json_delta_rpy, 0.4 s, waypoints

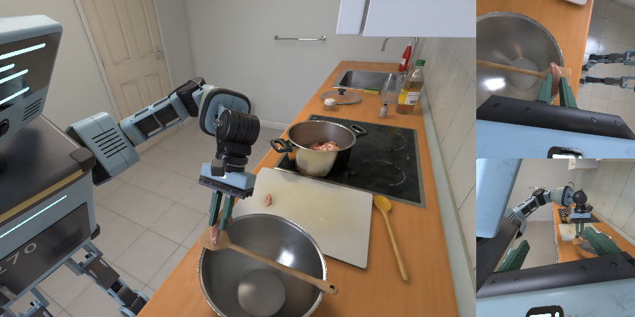R 356 -84 364, 6 99 -15, 98 -3 22, 110. L 523 202 175, -1 -50 -86, -100 1 1, 16. Camera 753 -82 579, -43 71 -55, 88 48 -5

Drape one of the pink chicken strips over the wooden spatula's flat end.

{"right": {"position": {"x": 0.0, "y": -0.1, "z": -0.1}}, "left": {"position": {"x": 8.7, "y": -5.0, "z": -10.9}, "rotation": {"roll": 0.0, "pitch": 0.0, "yaw": 0.5}}}
